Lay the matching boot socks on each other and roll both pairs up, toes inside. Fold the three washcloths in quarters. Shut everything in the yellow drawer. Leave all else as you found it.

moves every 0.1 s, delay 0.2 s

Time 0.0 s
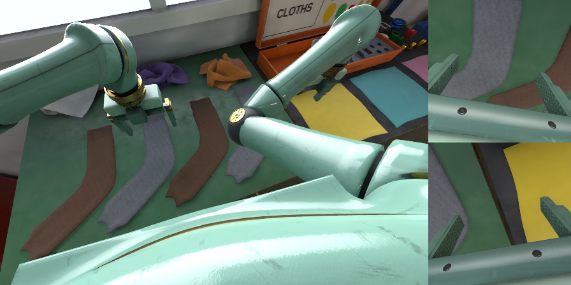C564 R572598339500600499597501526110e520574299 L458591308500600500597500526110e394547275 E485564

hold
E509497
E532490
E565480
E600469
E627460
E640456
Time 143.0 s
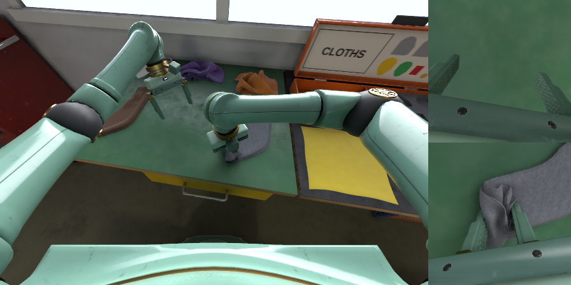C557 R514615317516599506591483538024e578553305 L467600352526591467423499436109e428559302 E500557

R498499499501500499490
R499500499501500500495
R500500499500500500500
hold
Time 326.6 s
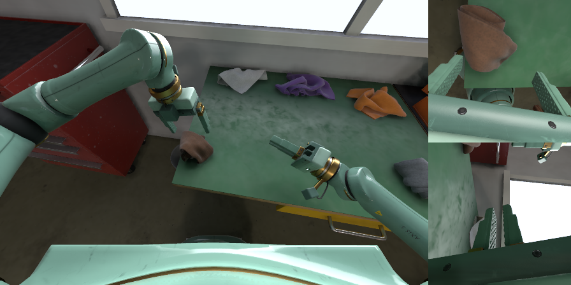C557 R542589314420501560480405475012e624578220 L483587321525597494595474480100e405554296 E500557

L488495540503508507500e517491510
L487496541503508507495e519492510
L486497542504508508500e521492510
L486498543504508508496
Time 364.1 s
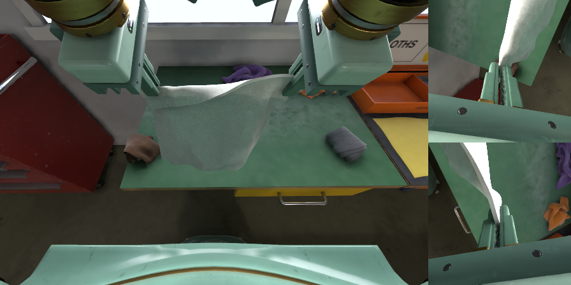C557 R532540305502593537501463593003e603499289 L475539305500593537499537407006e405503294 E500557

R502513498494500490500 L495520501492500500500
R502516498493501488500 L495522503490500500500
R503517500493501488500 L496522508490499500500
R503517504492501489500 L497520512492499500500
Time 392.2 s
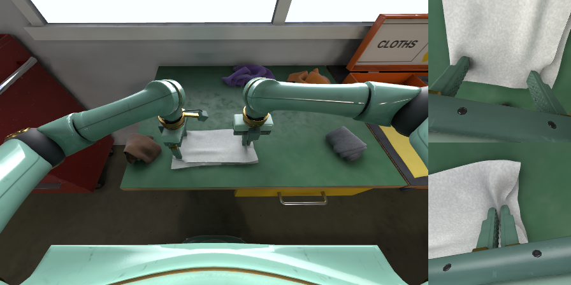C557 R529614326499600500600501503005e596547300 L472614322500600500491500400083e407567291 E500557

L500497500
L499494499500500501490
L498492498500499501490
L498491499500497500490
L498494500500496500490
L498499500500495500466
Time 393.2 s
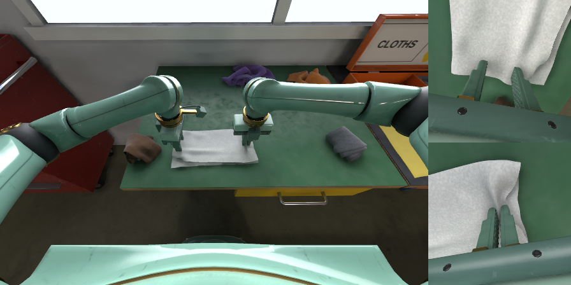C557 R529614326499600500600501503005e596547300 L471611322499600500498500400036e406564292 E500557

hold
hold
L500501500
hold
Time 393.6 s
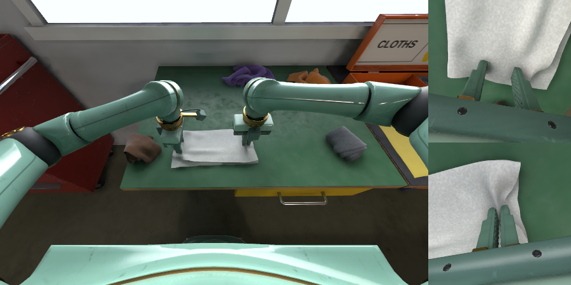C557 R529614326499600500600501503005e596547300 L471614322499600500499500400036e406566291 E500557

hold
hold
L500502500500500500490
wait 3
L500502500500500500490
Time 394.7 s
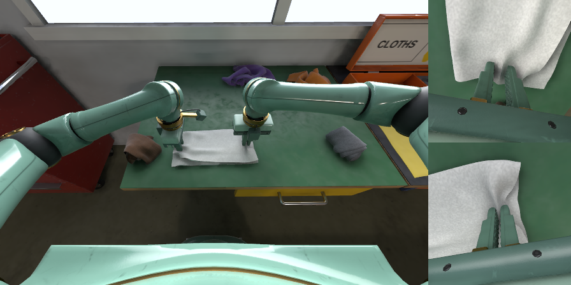C557 R529614326499600500600501503005e596547300 L471614322499600500498500400008e406566291 E500557

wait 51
L500498501497500500500
L500495502493499500500
L500491502489499500500
L500487502486500500495
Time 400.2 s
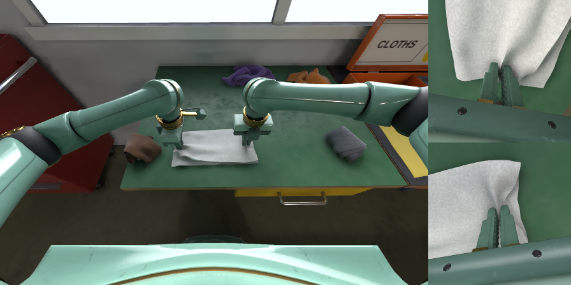C557 R529614326499600500600501503005e596547300 L471614322499600497498497400007e406566292 E500557

L500484502485500500500
L500484502485500501500
L501484502485500501500
L501485502486500500500
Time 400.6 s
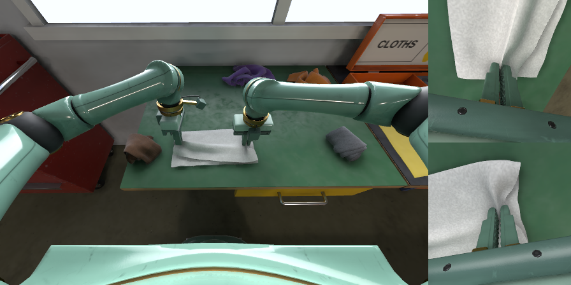C557 R529614326499600500600501503005e596547300 L471608323500597477499477403004e409560296 E500557

L500488502488500500500
L500491502492500500500
L500495501496500500500
hold
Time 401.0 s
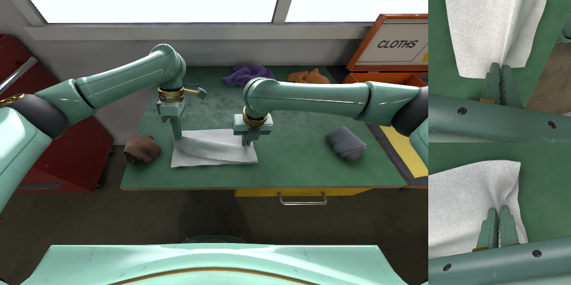C557 R529614326499600500600501503005e596547300 L471603324499591460499460409004e414553301 E500557

hold
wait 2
R500500500
hold
hold
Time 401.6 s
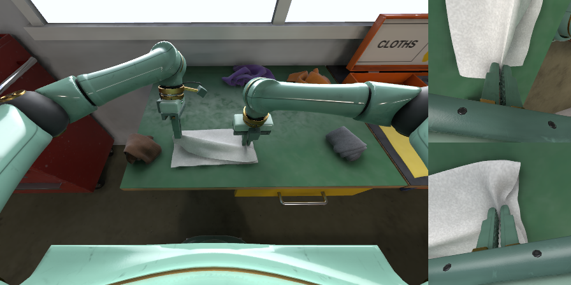C557 R529614326499600500600501503005e596547300 L471602324500591458499458409004e415552301 E500557

hold
hold
R500500500 L500500499499500500500
hold
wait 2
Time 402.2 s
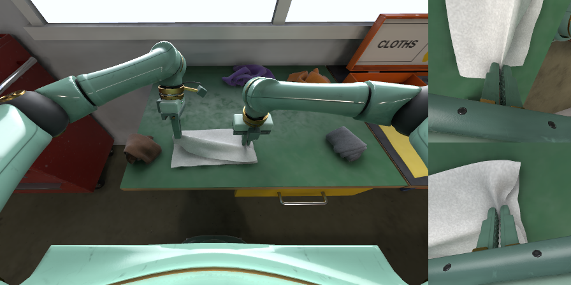C557 R529614326499600500600501503005e596546300 L471602324500591458499458409004e415552301 E500557

R500499500
hold
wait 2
R500501499500500500515
R500501499500500500506
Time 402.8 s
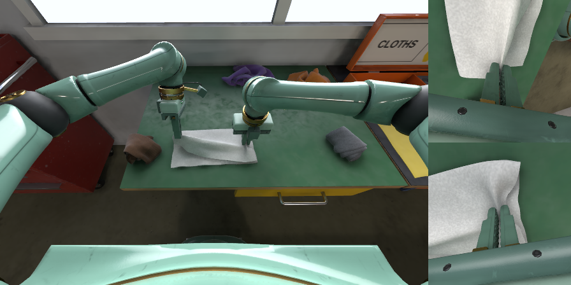C557 R529614326499600500600501503005e596546300 L471602323500590457499457410004e415552301 E500557

hold
L500499500
R500500500500500500512
hold
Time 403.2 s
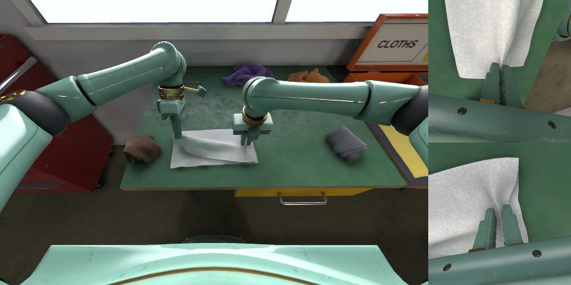C557 R529614326499600499600501503011e596546300 L471602323500590457499457410004e415552301 E500557

hold
hold
R500500499500500500512
hold
R500500500500500500505
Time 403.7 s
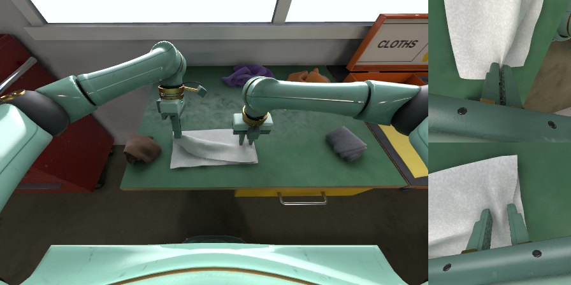C557 R529614326499600499600501503023e596546300 L471602324499590457499457410004e415552301 E500557

hold
hold
R500500499
hold
hold
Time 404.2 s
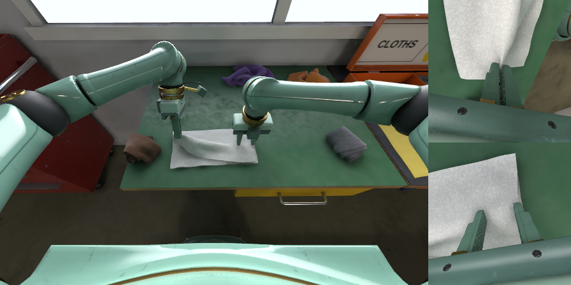C557 R529614326499600499600501503040e596546300 L471602324499590457499457410004e415552301 E500557

R503495498501500500503
R506490497501500500508
R508482497
R509476498500499501500
R508478498
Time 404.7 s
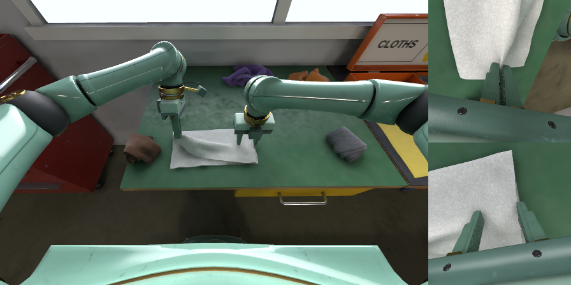C557 R530612325499600500600501503048e597545299 L471602324500590457499457410004e415552301 E500557

R506485498
R503492499
R501497500500500499505
hold
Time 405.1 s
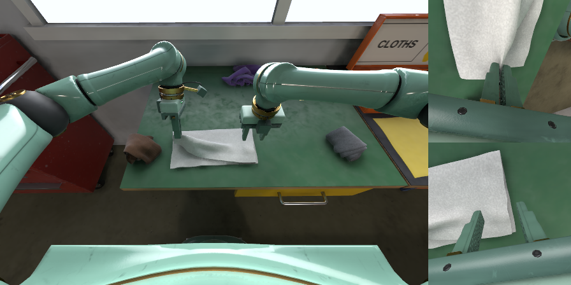C557 R533604325498600500600502504048e601540298 L471602324500590457499457410004e415552301 E500557

R500500499500500500497
hold
hold
R499499500
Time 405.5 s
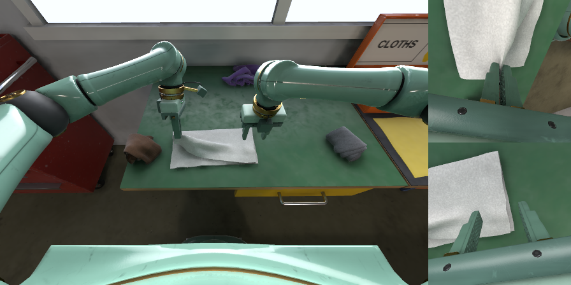C557 R534603325498600500600501504052e601539298 L471602324499590457499457410004e415552301 E500557

hold
hold
L500497498498500500500
L499494497496500500500
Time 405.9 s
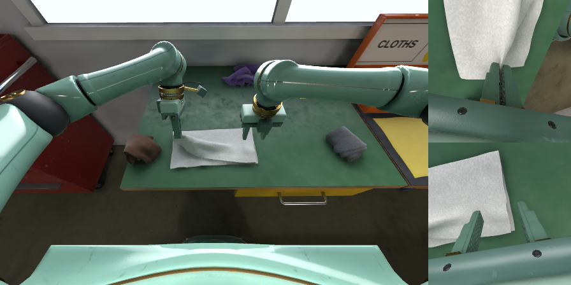C557 R533603325498600500600502504050e601539298 L471602324499590457499457410004e415552301 E500557

L499491497494500500500
L499490496493500501500
L499488496492500501500
L499488496492500500500
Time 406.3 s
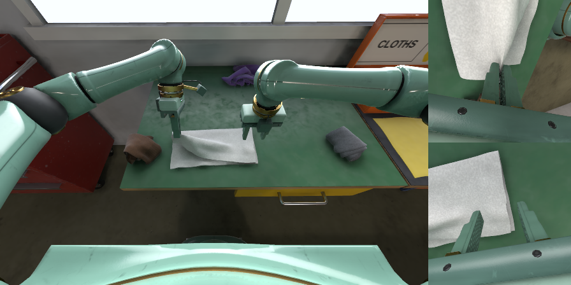C557 R533603325498600500600502504050e601539298 L471600323500588453499453412004e416550302 E500557

L499490497493500500500
L499493497495500500500
hold
hold
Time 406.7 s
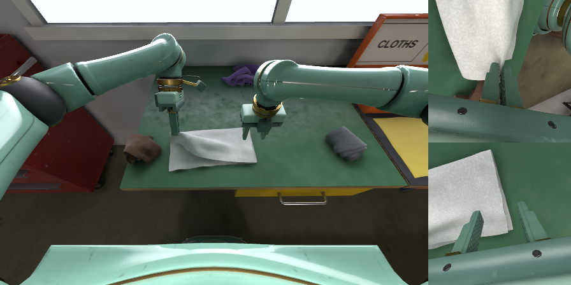C557 R533603325498600500600502504050e601539298 L470595321499583444499444417004e418546304 E500557

hold
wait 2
L500499498
hold
hold
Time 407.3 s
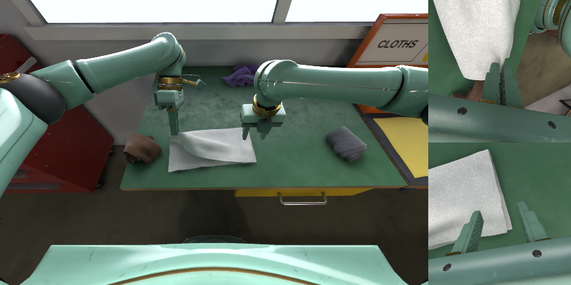C557 R533603325498600500600502504050e601539298 L470595321499582443499442418004e418545304 E500557

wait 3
L500503498499500500500
L500507497498500500500
L500512496498500500500
L500514496498500500500
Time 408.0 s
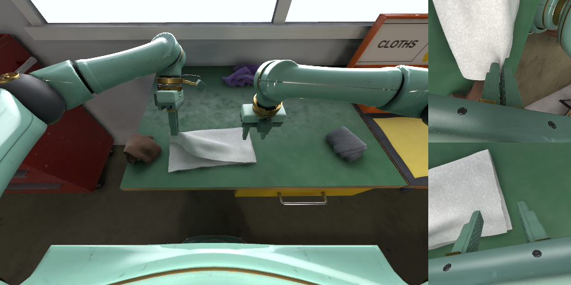C557 R533603325498600500600502503050e601539298 L470595321499582442499442418004e418545304 E500557

L499515496497501500500
L499515497497501500500
L500514500
L501514503
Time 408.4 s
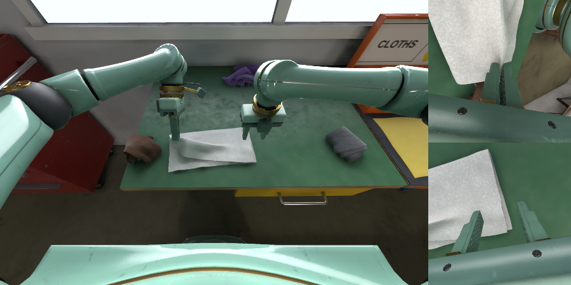C557 R533603325498600500600502503050e601539298 L470601319499579439499439421004e419549303 E500557

L501512507501500500500
L501509509502500500500
L501506512503500500500
L501504515504500500500
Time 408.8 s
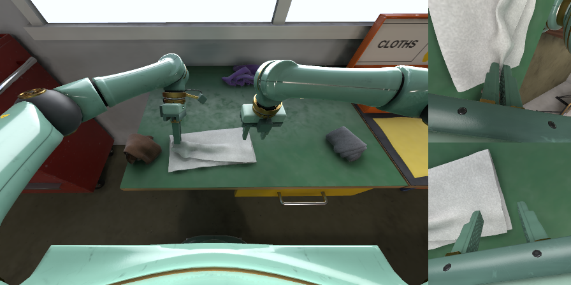C557 R533603325498600500600502503050e601539298 L470607321499579438499438421004e421553303 E500557

L501503516504500500500
L501503517504500500500
L501503517504500500500
L501503516504500500500
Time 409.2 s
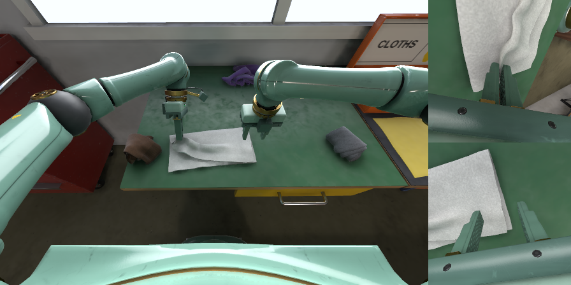C557 R533603325498600500600502503050e601539298 L471609327499581442499442419004e426553304 E500557

L502502512503500500500
L501502509503500500500
hold
L500500501
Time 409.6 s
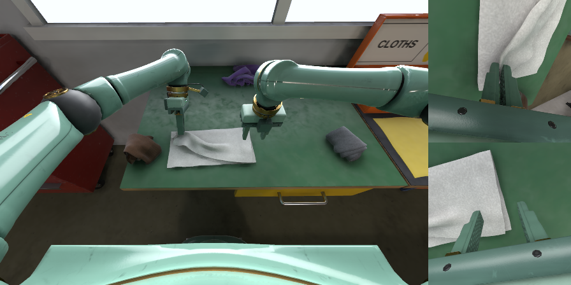C557 R533603325498600500600502503050e601539298 L471610333499584445499445416004e431553305 E500557

hold
hold
L499500498499500500500
L498501496498500500500
L497501493498500500500
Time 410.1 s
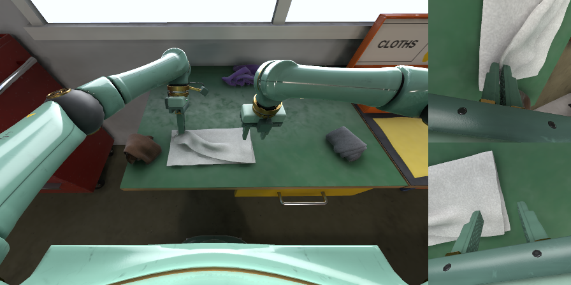C557 R533603325498600500600502504050e601539298 L471611335499585447498447415004e432554305 E500557

L496501490498500500500
L496501489
L497502490
L497502490
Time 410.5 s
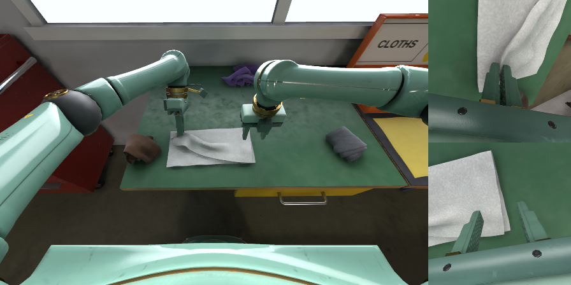C557 R533603325498600500600502503050e601539298 L470611332499583444499444417004e429554304 E500557

L497501490e489506496
L497500491
L499500494
hold
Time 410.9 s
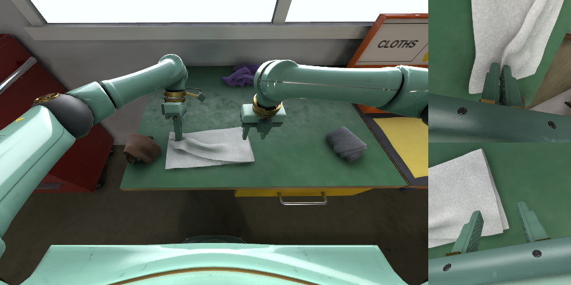C557 R533603325498600500600502503050e601539298 L469612328499583444498444417004e425556303 E500557

L500500498
hold
hold
R492500502500500503496 L500500500
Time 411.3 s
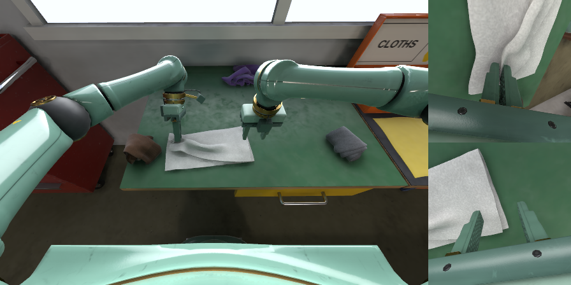C557 R533603325498600500600502503050e601539298 L469612326499583444498444417004e423556302 E500557

R483500505499500507487
R472500507499499510500
R466500507499498512491 L500499500
R462499507499498514500
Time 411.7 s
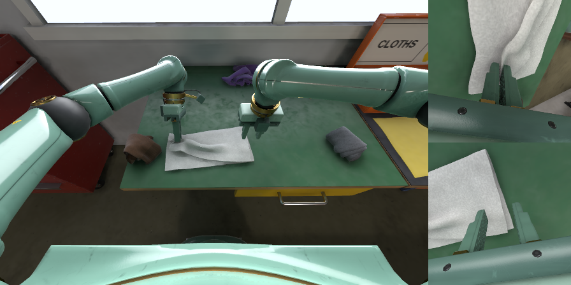C557 R530603326494600500600506504037e600540299 L469612327499583444498444417004e423556302 E500557

R462499508499499515492 L499499500
R464499509499499515500 L499499499
R464499508500499515491
R465498508500499515500
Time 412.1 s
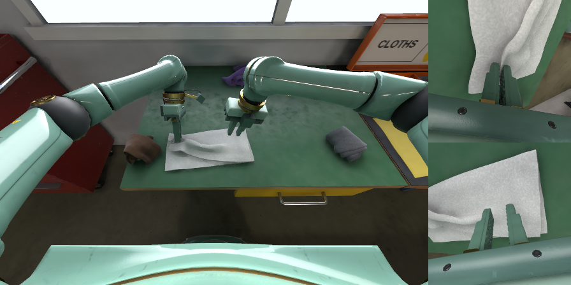C557 R515603329476597497597525505020e595546301 L469611327499583444498444417004e423556302 E500557

R466498507499499514496 L500499500
R468502506499499513500 L500498500
R471508505500499511500 L499498499
R476516504500499507500
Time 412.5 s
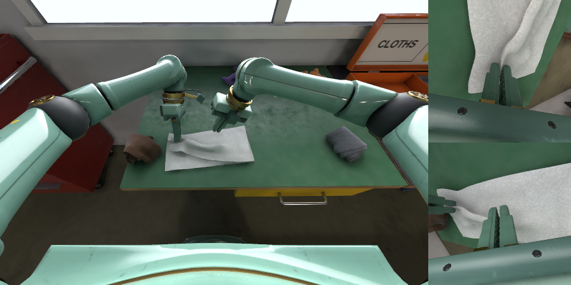C557 R500603332456590495590544506004e589553301 L468611327499583444498444417004e423556302 E500557

R481522503 L500499499500499500500
R487521502 L500499500
R492516501
R496509499
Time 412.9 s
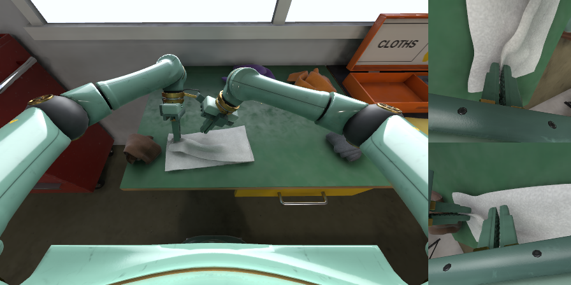C557 R490608334447585493584553507004e582560301 L468611326499583444499444417004e423555302 E500557

hold
hold
hold
L500500498
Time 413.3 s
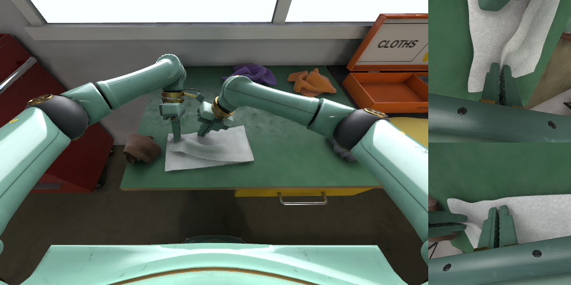C557 R488613334447585494584553507003e579562301 L468611327499583444499444417004e423555302 E500557

L501500495
L501500492
L501499491
L501499490500501500500
